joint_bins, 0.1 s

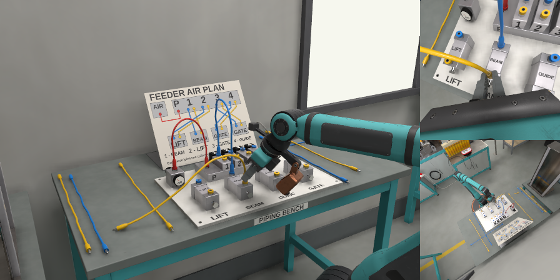R joints -31 -43 136 7 53 168, 310 173 90, 44 37 -82, 65 -76 0, 12. Camera -724 596 623, 90 -27 -35, -29 -96 -3

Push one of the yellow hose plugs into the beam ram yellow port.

128 128 128 128 128 128 0
